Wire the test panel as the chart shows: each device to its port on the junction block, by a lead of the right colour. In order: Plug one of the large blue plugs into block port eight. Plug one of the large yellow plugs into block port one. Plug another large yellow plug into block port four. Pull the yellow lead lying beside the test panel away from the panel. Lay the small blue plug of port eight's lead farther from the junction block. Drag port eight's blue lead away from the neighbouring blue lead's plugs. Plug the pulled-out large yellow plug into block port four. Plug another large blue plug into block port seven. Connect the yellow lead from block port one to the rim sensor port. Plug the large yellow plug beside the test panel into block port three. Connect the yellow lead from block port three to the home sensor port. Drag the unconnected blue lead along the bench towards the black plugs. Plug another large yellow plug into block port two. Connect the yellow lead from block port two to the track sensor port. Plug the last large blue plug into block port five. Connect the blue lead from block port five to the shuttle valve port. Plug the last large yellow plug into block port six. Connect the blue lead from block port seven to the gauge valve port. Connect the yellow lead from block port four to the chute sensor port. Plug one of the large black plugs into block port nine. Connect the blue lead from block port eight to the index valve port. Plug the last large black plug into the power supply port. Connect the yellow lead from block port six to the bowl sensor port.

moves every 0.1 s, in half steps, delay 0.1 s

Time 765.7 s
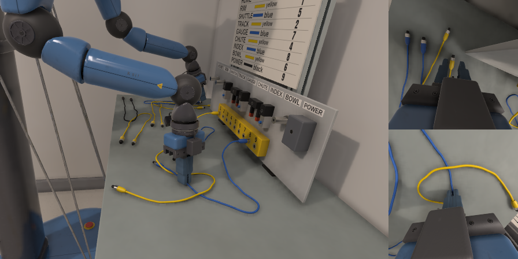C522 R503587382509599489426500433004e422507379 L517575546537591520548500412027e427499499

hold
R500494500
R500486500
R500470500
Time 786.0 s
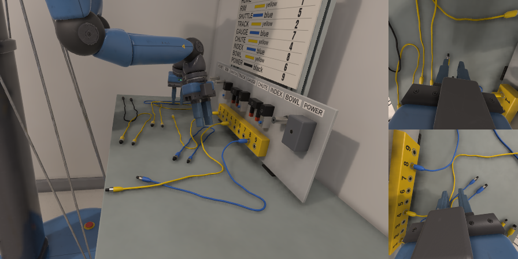C522 R515564426528591470422503437026e439505392 L488572504498598519599499516024e410505484

R474506484498536500500 L493516487498490500500
R474504485500536500500 L496514493
R474506485500538500500 L497510497500498500500
R474506487498538500500 L500506500
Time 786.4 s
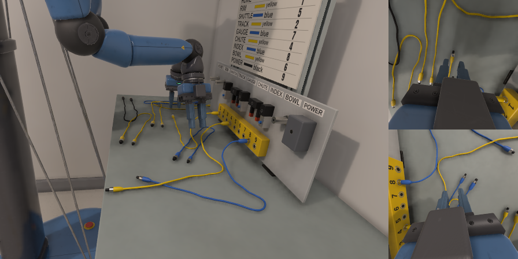C522 R508566422517591462407503464026e439505392 L486575501496598517597500524024e410505484

R474506487499536502500
R474508487500534502500
R476508487500534500500
R479506488498532500500
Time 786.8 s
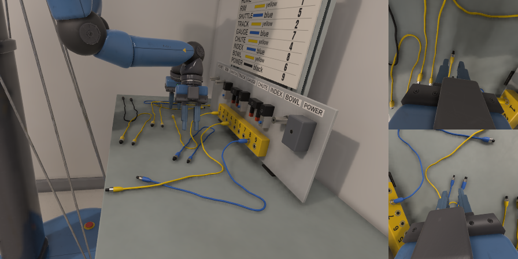C522 R503567419506591459401502488026e439504392 L486576501496598517597500524024e410505484

R481506488499530502500
R480508486500530502500
R482510486500530502500
R485514487500526502500
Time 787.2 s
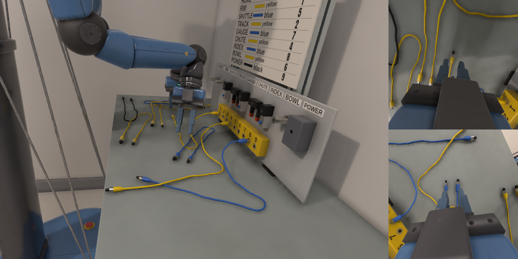C522 R499569416494591458401501515026e440504391 L486576501496598517597500524024e410505484

R489518490500520500500
R492522492500514500500
R495520495500508500500
R498514499
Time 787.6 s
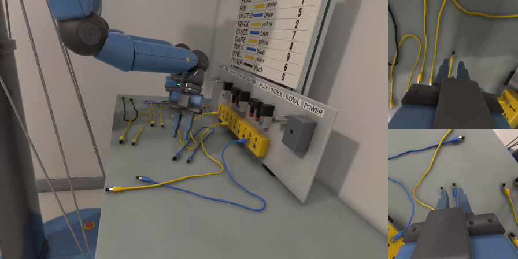C522 R496573414488591459404500528026e440504391 L486576501496598517597500524024e410505484

R498508500
R500504500500500500500
R500502500
hold
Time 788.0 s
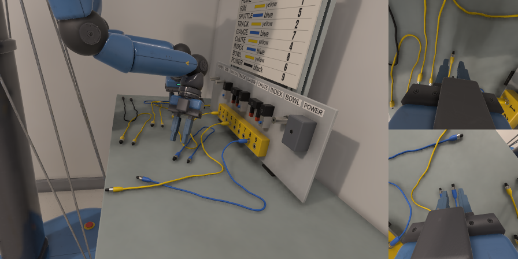C522 R496575414488591459404500530026e441504391 L486576501496598517597500524024e410505484

hold
R500510502
R499524502
R500540502
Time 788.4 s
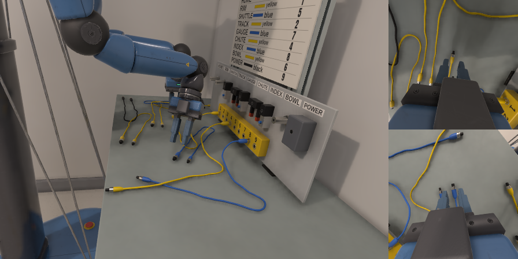C522 R496578414488591459404500530026e441504392 L486576501496598517597500524024e410505484

R501550504
R500540502
R500522500
R500508500
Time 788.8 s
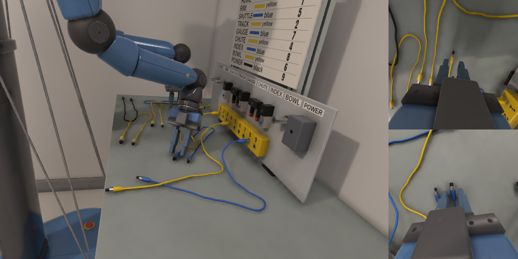C522 R496586414487590459404500530026e444503394 L486576501496598517597500524024e410505484

hold
hold
R500498500500500500474
hold
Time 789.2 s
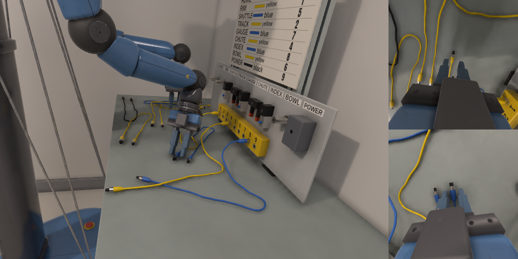C522 R496586415488591459404500530026e444503394 L486576501496598517597500524024e410505484

R500500500
hold
hold
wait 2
R500496500
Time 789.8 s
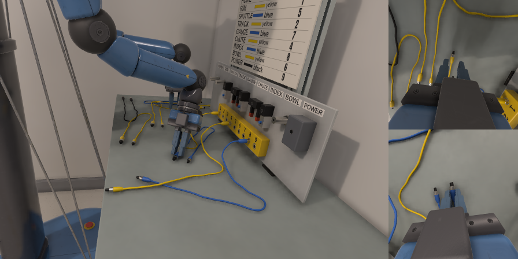C522 R496586415488591459404500530013e444503394 L486576501496598517597500524024e410505484

R500490500
R500476500
R500462500500496500500
R502460500500486500500
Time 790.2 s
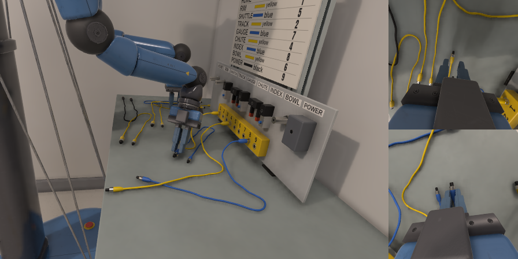C522 R496583415488591460404500529013e443503393 L486576501496598517597500524024e410505484

R502464500498476500500
R506470499498468500500
R510478500500464502500
R515482503500462502500
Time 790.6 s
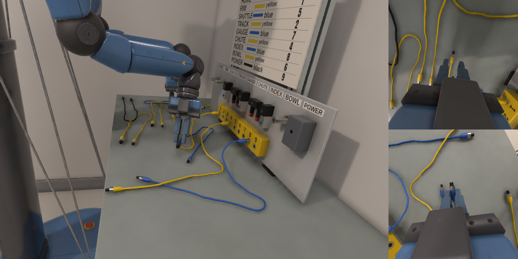C522 R497575414496590458400500510013e439504391 L486576501496598517597500524024e410505484

R522484507498462500500
R527486508498464499500
R527486510500464500500
R527488510500462500500
